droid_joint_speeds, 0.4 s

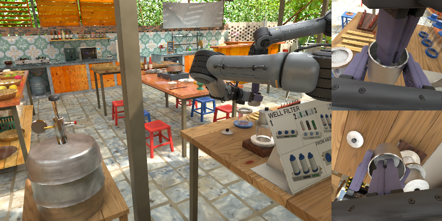R joints 114 8 -119 71 -73 30 20, 581 -77 1046, 0 0 -100, -75 -67 0, 5. L joints 91 26 -122 83 16 27 -92, 581 -79 1031, 8 -96 -26, -100 -9 0, 60. Torso joints 412. Base. Camera -286 798 1354, 87 -38 -32, -41 -91 -3

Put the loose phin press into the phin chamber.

[-0.01, 0.00, 0.00, -0.02, -0.01, 0.00, 2.21, 1.00, 0.00, 0.00, 0.00, 0.00, 0.00, 0.00, 0.00, 0.46, 0.002, 0.000, 0.000, 0.000]
